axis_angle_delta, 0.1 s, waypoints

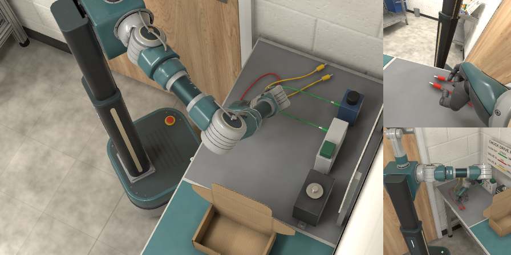R 228 -344 38, -35 -17 -92, -45 89 1, 14, tips 17 26 106, 17 68 108, 7 44 74, -10 40 66, -21 39 59. Base. Camera -146 -1154 1845, 13 44 -89, 88 -46 -10

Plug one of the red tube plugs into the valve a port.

position: -4.5 -2.8 -2.0; rotation: -0.44 -0.30 0.84 0.5; gripper: 1.5; thumb: -0.1 0.0 0.0; index: 0.0 0.1 0.0; middle: 0.0 0.0 0.0; ring: 0.0 0.0 -0.1; little: 0.0 0.0 0.0
base: 0.0 0.0 0.0
